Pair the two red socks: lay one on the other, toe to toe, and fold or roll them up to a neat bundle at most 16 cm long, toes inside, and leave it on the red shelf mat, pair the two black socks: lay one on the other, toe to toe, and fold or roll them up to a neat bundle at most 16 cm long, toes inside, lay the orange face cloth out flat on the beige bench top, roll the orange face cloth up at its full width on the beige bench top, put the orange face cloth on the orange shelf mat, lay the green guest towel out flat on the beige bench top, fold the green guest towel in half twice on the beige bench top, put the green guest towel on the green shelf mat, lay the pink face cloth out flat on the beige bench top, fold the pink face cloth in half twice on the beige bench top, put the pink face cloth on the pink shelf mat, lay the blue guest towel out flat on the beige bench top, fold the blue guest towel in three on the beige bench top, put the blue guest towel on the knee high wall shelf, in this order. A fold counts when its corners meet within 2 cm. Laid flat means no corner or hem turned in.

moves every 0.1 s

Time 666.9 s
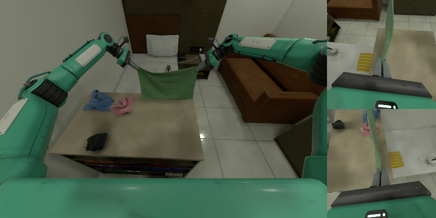C548 R550593414436575516505483598004e614532318 L456593419565575511495518402003e389566325 E500550

hold
hold
hold
hold
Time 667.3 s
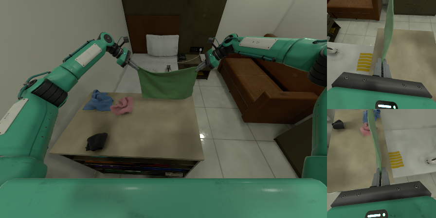C548 R550593414436575516505483598004e614532318 L456593419565575511496518402003e389566325 E500550

R500508489 L499508488
R499518479 L499518478
R499521475 L498522474
R499519476501499500500 L498520475
